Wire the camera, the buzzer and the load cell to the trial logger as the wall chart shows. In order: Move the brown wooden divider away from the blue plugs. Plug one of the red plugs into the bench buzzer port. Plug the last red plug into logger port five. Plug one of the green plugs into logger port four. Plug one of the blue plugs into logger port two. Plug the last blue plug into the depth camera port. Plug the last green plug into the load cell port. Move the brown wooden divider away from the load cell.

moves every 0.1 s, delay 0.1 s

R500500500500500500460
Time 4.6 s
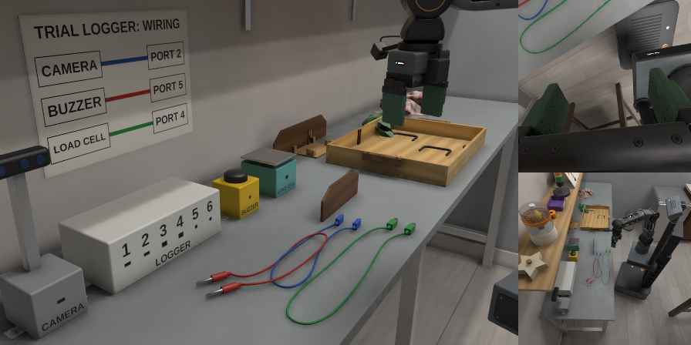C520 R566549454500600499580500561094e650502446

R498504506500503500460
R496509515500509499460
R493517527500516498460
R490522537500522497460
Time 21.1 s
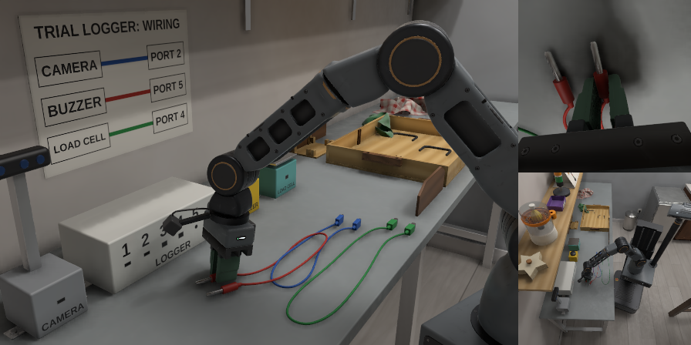C520 R484619440489599493449500586013e555520422

hold
hold
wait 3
R501490502500501500500
R503478506500504500500
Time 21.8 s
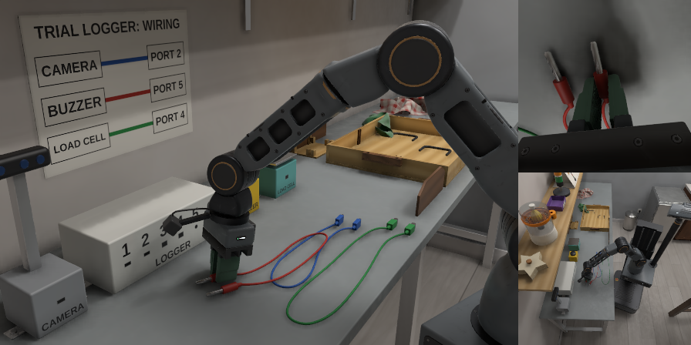C520 R484619440489599493449500586013e555520422

R510474520500512500500
R518480535499521499500
R522485546499526498500
R524487549500528498500
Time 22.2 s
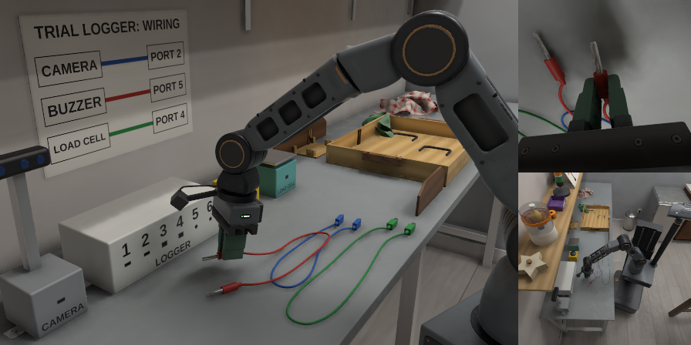C520 R488610448488599494464501593012e561516424

R524490548500529499500
R525493548500529499500
R525492549501529500500
R525490549501529500500
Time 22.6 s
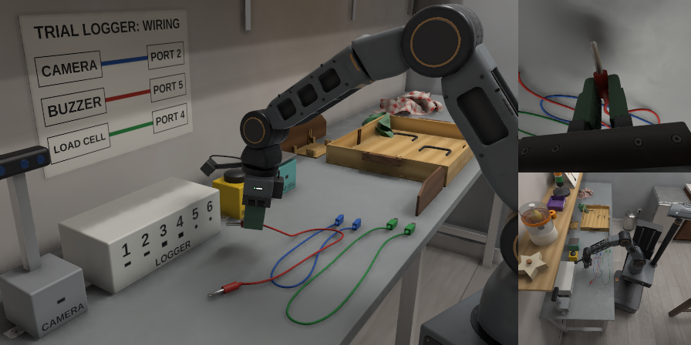C520 R498606469489599498506502600012e566515430

R524490548501529500500
R522493546502527501500
R513502539502521501500
R504513529501514500500
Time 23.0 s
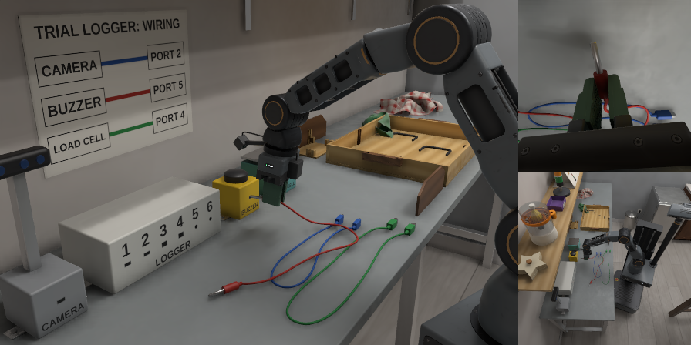C520 R508602490488599505546501589012e571515436

R496520518501507500500
R493520510
R495513504
hold
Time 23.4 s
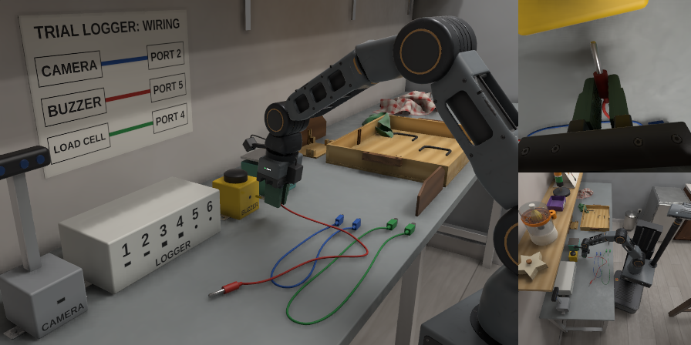C520 R508609499489599507558500582012e567520442

hold
R500499499
hold
hold
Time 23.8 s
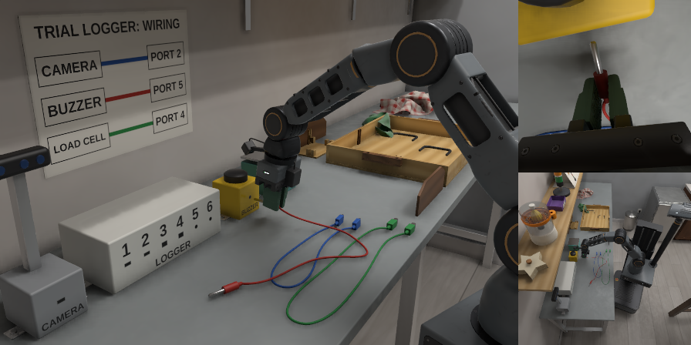C520 R507610499489599508557500582012e567520443

hold
hold
R499500500
R498499502
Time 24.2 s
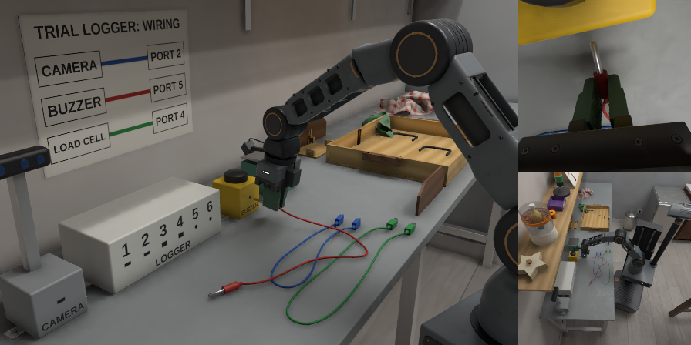C520 R507610499489599508557500582012e567520442

R497499503
R497499503
R497499503
R497500503
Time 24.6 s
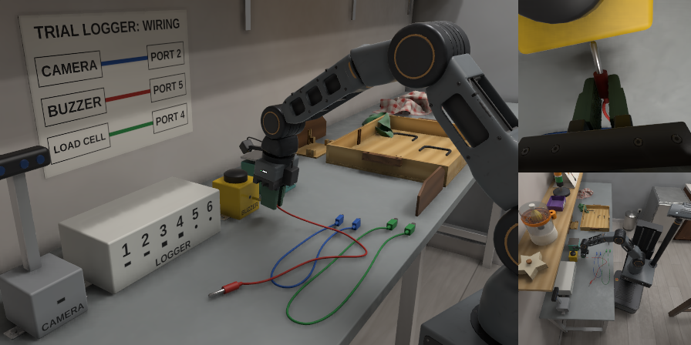C520 R506610500488599508557500582012e566521443

R497500502
R497499502
R497499502
R496500503
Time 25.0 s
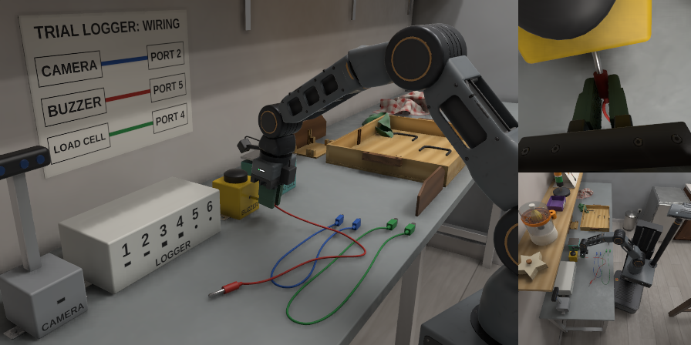C520 R505609501489599508557500582012e565522444

R495500504
R495500505500500500500
R496500505
R495500505
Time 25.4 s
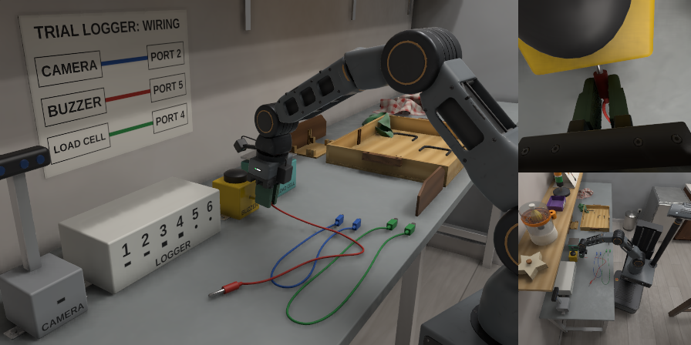C520 R503609502489599507557501582012e564524445

R495500505
R495500505
R495500505
R494500506
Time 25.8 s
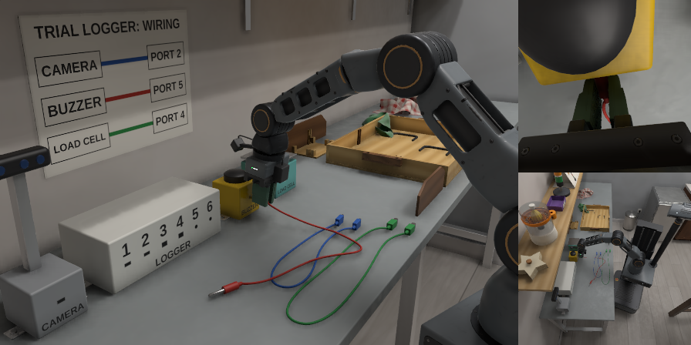C520 R501609503489599507557501582012e563525446

R493500507
R492500507
R494500506
hold
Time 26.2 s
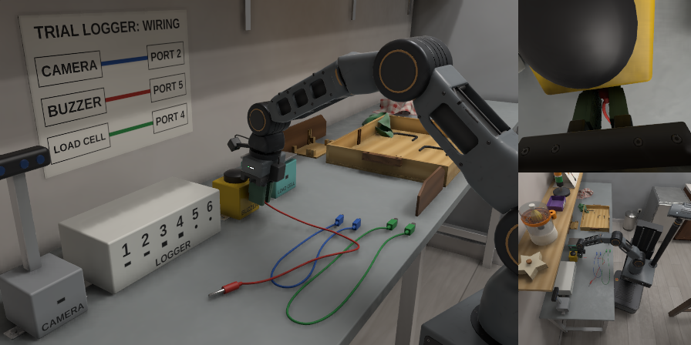C520 R499609505489599506557501582012e561527447

hold
hold
R498500503
R499500503
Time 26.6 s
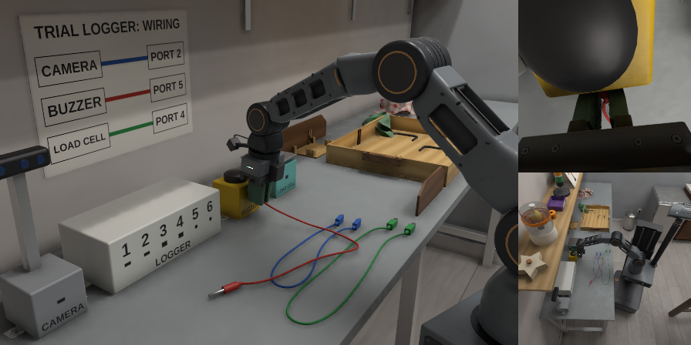C520 R499609505489599506557501582012e561527447

R501500501
R502500500
hold
hold
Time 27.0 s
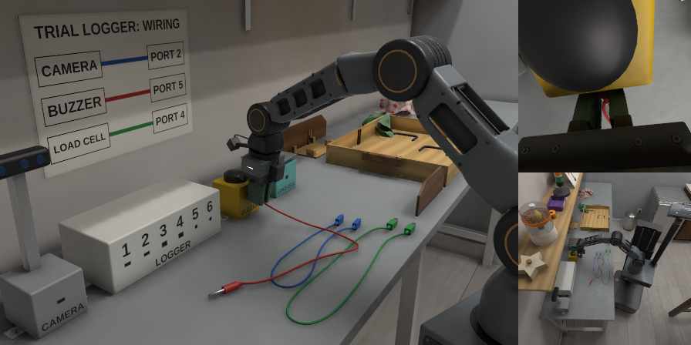C520 R499610505488599507557501582012e561527447

R500500500500500500500
hold
hold
hold
R501500500500500500516
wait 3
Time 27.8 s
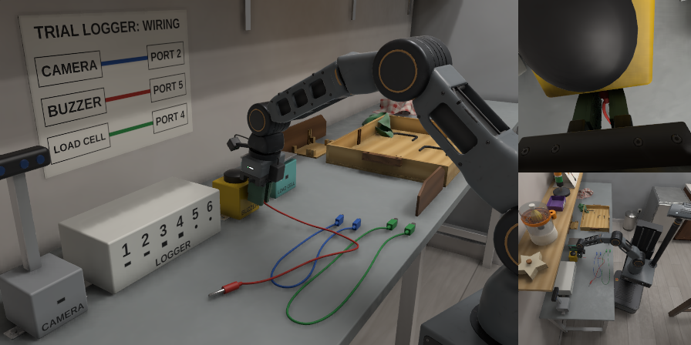C520 R499610505488599507557501582012e561527447

hold
hold
hold
hold
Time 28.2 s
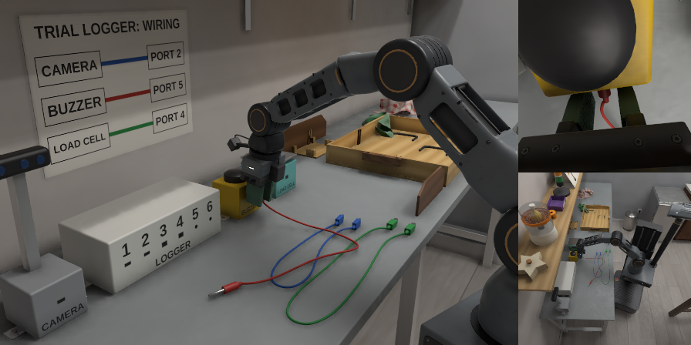C520 R499610505488599507557501582028e561527447

R502486499500501499500
R504473496500500499500
R507469483500496499500
R508475468499490499500
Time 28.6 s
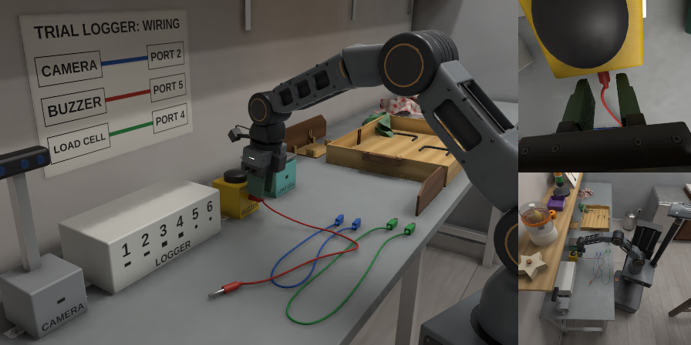C520 R500602503489599507556500583028e563525445

R501487452499481498500
R493499442498475498500
R488506439498472498500
R488506440499471498500
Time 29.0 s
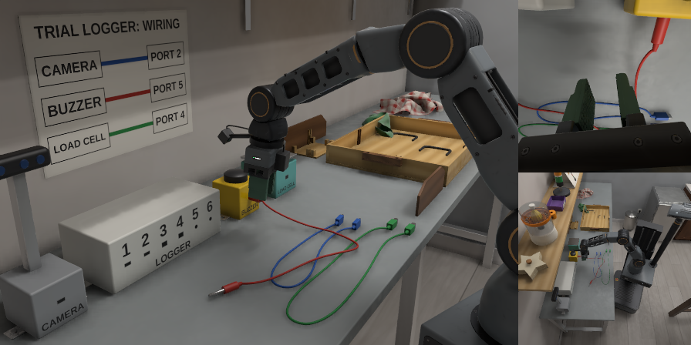C520 R500598482490599502530501595028e567516435

R488505440499471499500
R487505440499470499500
R487506441499470499500
R486507442499470500500
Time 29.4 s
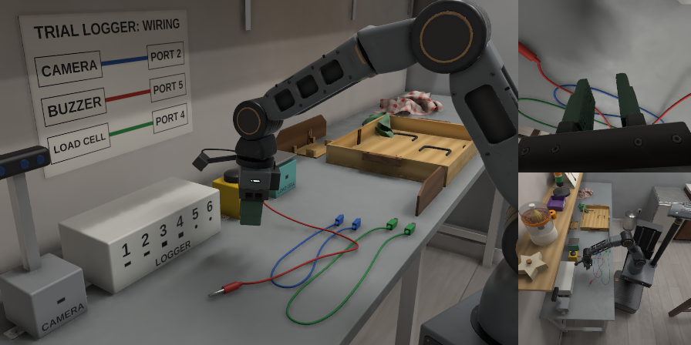C520 R495600457492600498487501599028e567513426

R487507444500471501500
R490508449500473502500
R494514464499481501500
R497519482499491500500
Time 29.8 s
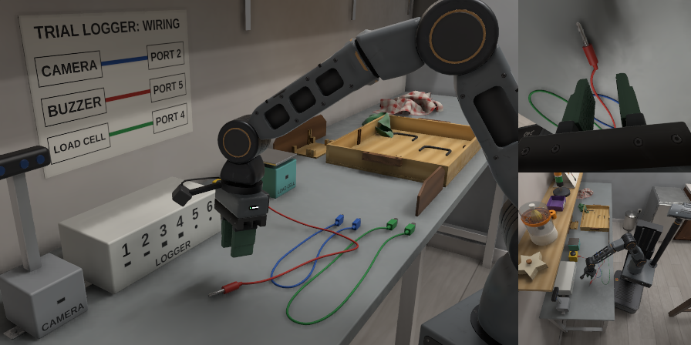C520 R490604434492600495449500586028e566512418

R499515494500497500500
hold
R500500500
hold
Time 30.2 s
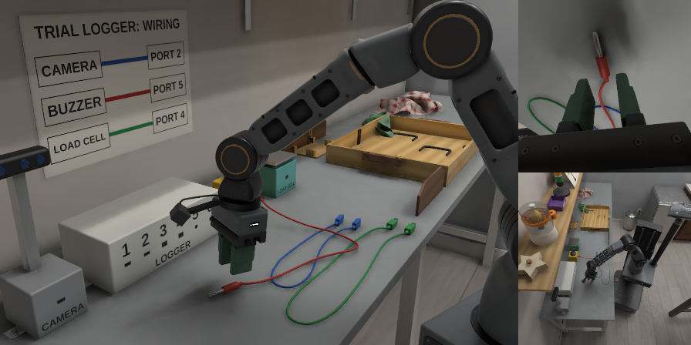C520 R490608432492600495445500583028e563513417

hold
hold
R500512499498498502500
R500523497498496503500
R501526498498497502500
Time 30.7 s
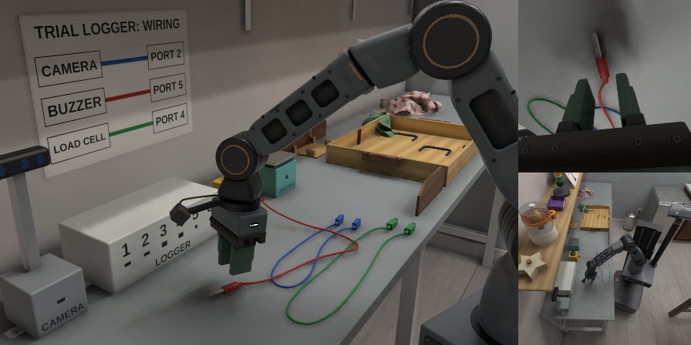C520 R489610431491599493444500583028e562513417

R501521499499498501500
R500513500
hold
R500501500500500500472
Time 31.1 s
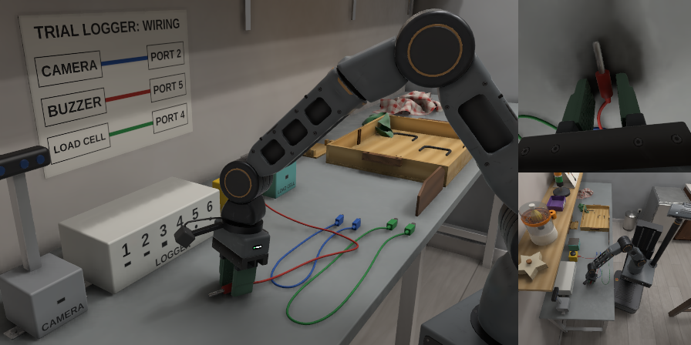C520 R490619431490599491441501581028e559516418

hold
hold
R500501499500500500500
hold
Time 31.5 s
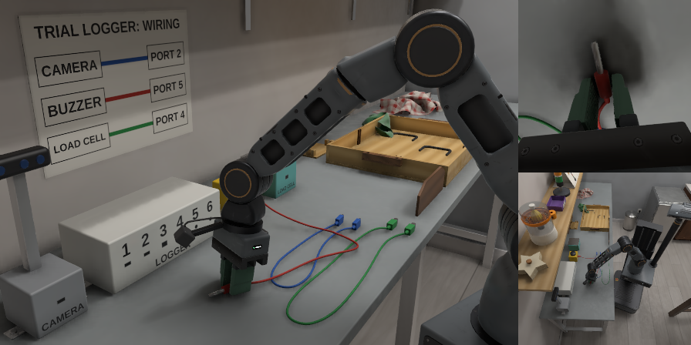C520 R489619431489599491441501581015e559516419

hold
hold
hold
R500489500500501500500
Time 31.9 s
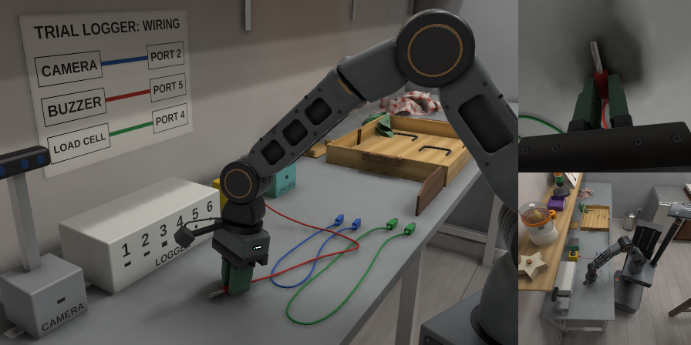C520 R490619431489599492441500581013e559516418

R500477503500504500500
R498474512500516499500
R495481521500528498500
R494486527500535498500
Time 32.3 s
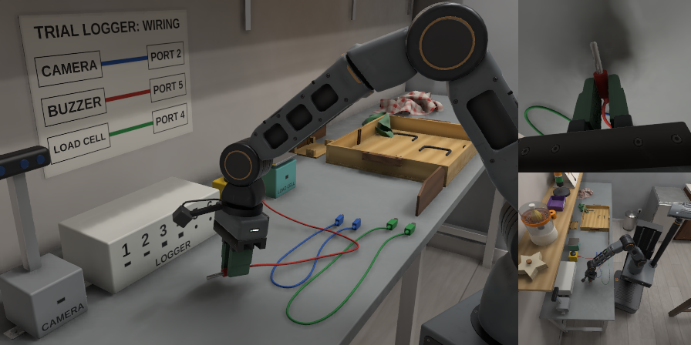C520 R489612433489599493450501587013e562514418

R495487529500538499500
R496488530501539500500
R495489530501538500500
R494488530501538501500
